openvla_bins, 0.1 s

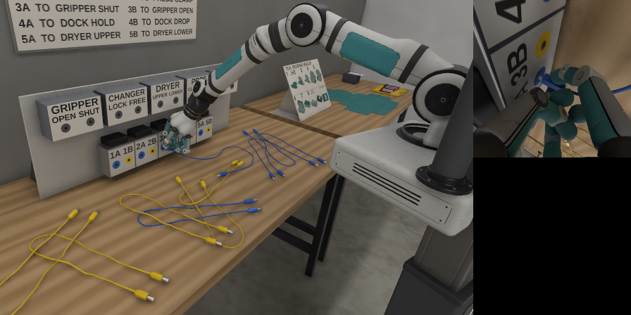R -246 -41 1203, -58 71 40, 16 58 -80, 29, tips 0 29 99, 12 -4 146, 16 22 108, -7 10 146, 14 5 118. Base. Camera 593, 9 -89 -45

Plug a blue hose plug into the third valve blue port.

129 129 128 128 128 128 42 128 128 128 128 128 128 128 128 128 128 128 128 128 128 128 128 128 128
